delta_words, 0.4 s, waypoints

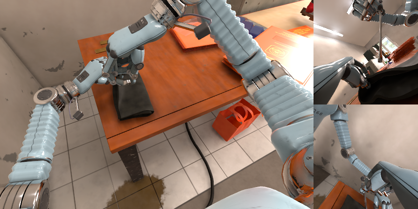R -80 280 301, 0 100 0, -94 0 -34, 0, tips 19 74 127, 17 102 127, 6 63 81, -10 65 58, -22 62 51. L -151 416 469, 49 74 46, -54 67 -51, 0, tips 16 -77 126, 24 -91 127, 6 -94 127, -11 -90 122, -28 -93 106. Camera 476, 0 79 62, 100 0 0

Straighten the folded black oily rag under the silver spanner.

R right 0 tipaway 0t500520492i505474492m501500496r500500500l501499500 L right 4 down 8 away 12 cw 3t502481492i498511496m500505498r500500500l500499500
